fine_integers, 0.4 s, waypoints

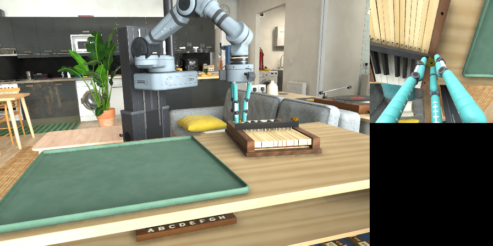R 564 -57 96, -1 0 -100, 25 -97 0, 26. Base. Camera 1149 -894 303, -71 68 -21, 70 72 -4
56373,-5657,9565,-31153,-3958,124,2580,0,0,0

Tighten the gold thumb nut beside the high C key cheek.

56303,-5655,9638,-30881,-5709,105,4080,-1,-2,-2
